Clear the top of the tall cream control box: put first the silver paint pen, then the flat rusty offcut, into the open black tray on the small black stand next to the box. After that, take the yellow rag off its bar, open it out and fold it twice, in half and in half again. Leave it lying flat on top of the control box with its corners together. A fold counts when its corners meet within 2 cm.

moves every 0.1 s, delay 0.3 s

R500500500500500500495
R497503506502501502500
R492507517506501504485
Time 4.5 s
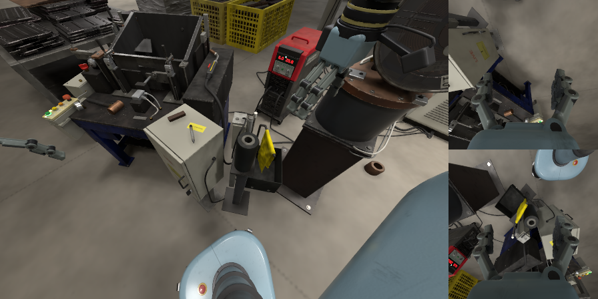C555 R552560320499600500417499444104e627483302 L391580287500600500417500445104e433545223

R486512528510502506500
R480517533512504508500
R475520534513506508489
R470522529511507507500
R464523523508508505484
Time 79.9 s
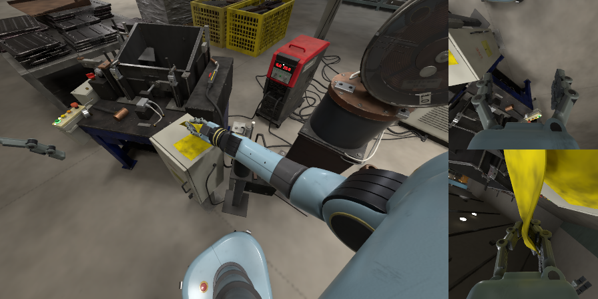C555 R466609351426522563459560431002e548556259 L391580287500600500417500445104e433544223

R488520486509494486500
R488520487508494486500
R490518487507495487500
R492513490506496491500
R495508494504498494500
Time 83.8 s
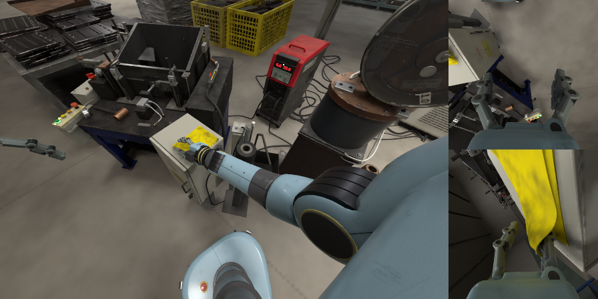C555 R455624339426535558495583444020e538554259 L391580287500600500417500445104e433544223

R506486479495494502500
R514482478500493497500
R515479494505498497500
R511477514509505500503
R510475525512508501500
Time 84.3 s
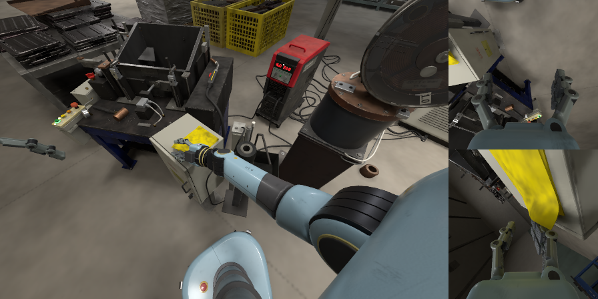C555 R457617329420537548497577436033e545555250 L391580287501600500417500445104e433544223

R512475527512509500500
R515475525511510499500
R518476524511511498503
R520477523509512496500
R521479522508512495506
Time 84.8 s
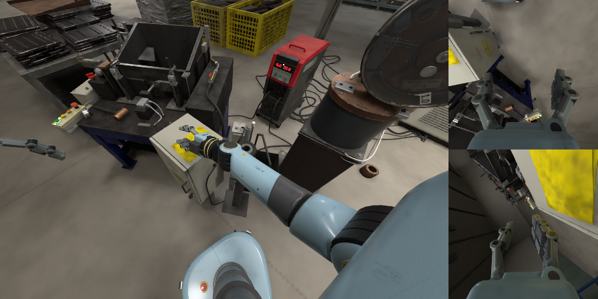C555 R463605341428527564490587452036e548556247 L391580287500600500417500445104e433544223

R519485516506510495500
R517491511503508495500
R515493508502506495500
R514494507501505494500
R516496507500505493509
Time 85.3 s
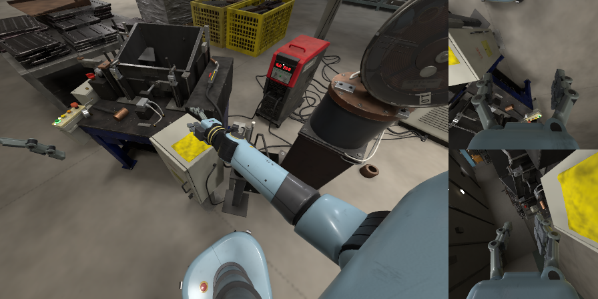C555 R473597351443524579490593465045e549556245 L391580287500600500417500445104e433544223

R521500506497504489500
R525505502494502485513
R521508495492498483500
R514509489492495484513
R506507484492491487500
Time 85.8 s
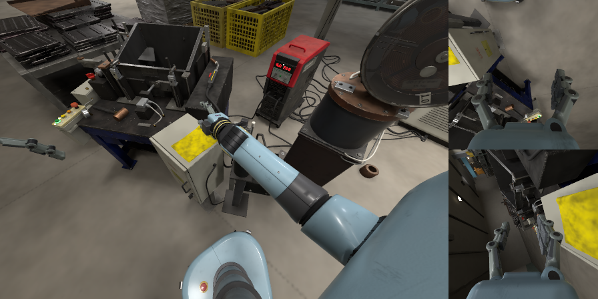C555 R484597354454535582504593463060e553556244 L391580287500600500417500445104e433544223

R501505482492488490509
R497503480493485492500
R494500478495483494500
R491497477496482496500
R490495478497483497500
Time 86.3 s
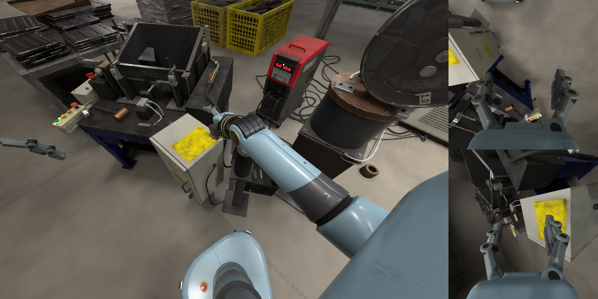C555 R487600346451556567532583454079e558556242 L391580287500600500417500445104e433544223

R494497487498490499500
R498499496
R500500500500499500500
hold
hold
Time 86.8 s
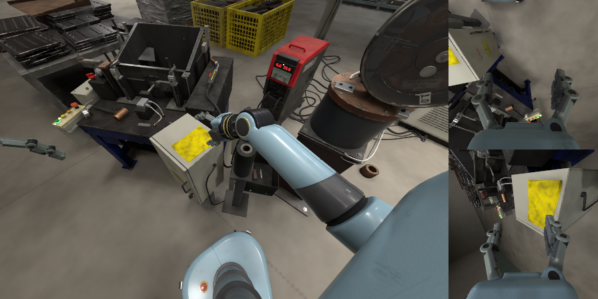C555 R483599337441562552546579459078e560556241 L391580287500600500417500445104e433545223

R501501500
R501504500e500503500 L500504499e500504500
R500510500e500510500 L500510500e500510500
R500516500e500517500 L500517500e500517500
R500522500e500520500 L500522500e501521500
R500526500e500521500 L501526499e501522498
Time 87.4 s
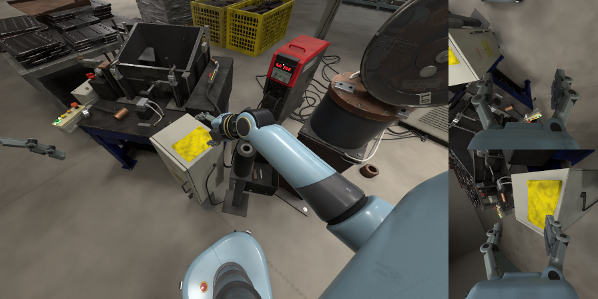C555 R483599337441562552546579459078e560556241 L391580287500600500417500445104e433545223

R500524500e500521500 L501524499e501521499
R500520500e500520500 L500520500e500521500
R501519499e500520499 L500519500e500520501
R501520499e500520499 L500520500e500520500
R500520500e500520500 L500520500e500520500
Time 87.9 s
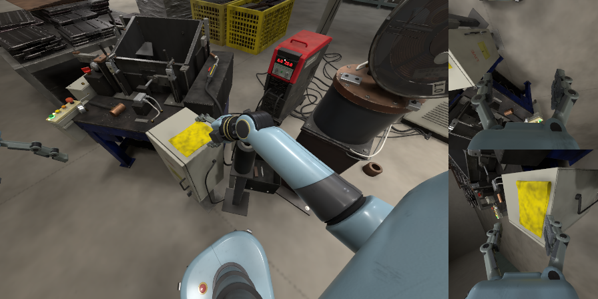C555 R483601337441561552546579459079e560556242 L392582287500600500417500445104e433545223

R500520500e499520500 L500519500e500520500
R500519500e500520500 L500518500e500520500
R500519499e500520499 L500519499e500521500
R500519500e500521500 L500520499e500521500
R500520500e500521500 L500520500e500521500
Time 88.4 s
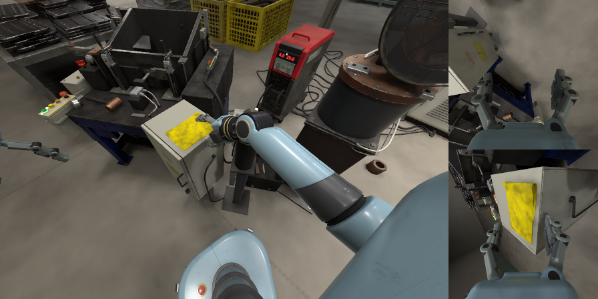C555 R483601337441562552546579459079e561556241 L392582287500600500417500445104e433545223

R500517500e500521500 L500517500e500521501
R500511500e500519499 L501512500e499518502
R500505500
hold
hold
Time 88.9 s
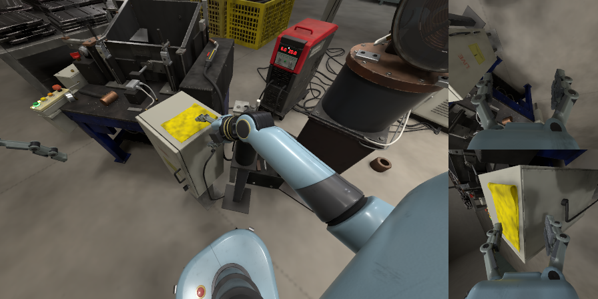C555 R483600337441562552546579459079e561556241 L392581286500600500417500445104e433546223

hold
hold
L500500500
R500501500
R499502500
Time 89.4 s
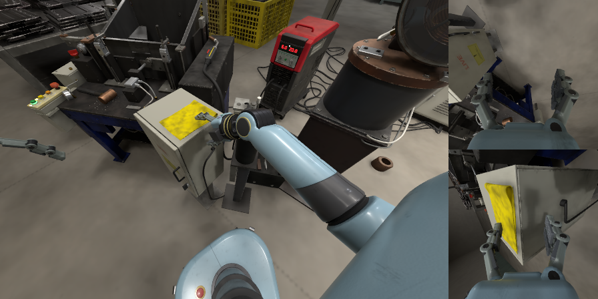C555 R483599337441562552546579459079e561555241 L392580287500600500417500445104e433545223

R498503500
R497504500
R497503500
R498503500
R499504500
R500505499
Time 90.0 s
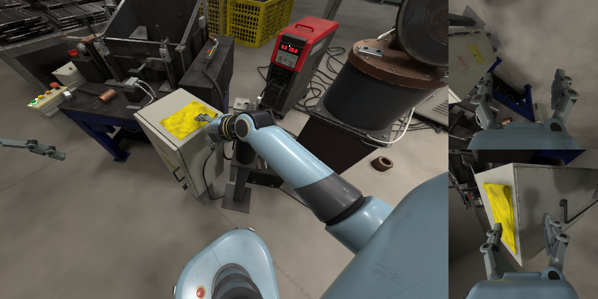C555 R482601337441562552546579459078e559555241 L392580287500600500417500445104e433545223

R500505499
R500505500
R500505500
R500506500
R501506500
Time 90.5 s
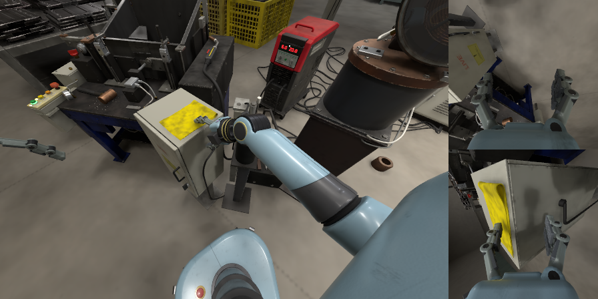C555 R482603337441561552546579459078e559556242 L392580287500600500417500445104e433545223

R501499499
hold
hold
hold
R500500500
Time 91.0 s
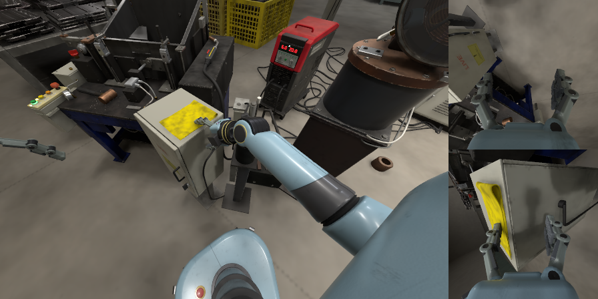C555 R482604337441561552546579460078e559556242 L392580287500600500417500445104e433545223

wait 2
R501501499
R504501497
R507501493
R510501490
R512501489
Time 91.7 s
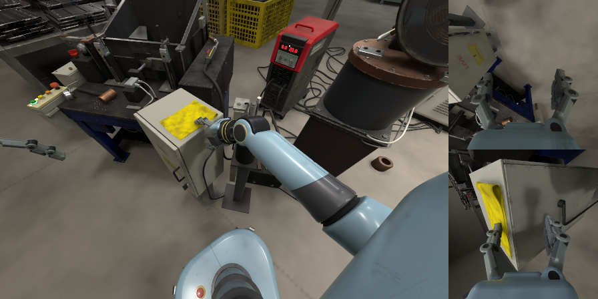C555 R483604336441561552546579459079e560555241 L392580287500600500417500445104e433545223

R512501490
R511501491
R508501493
R505501495
R503501498
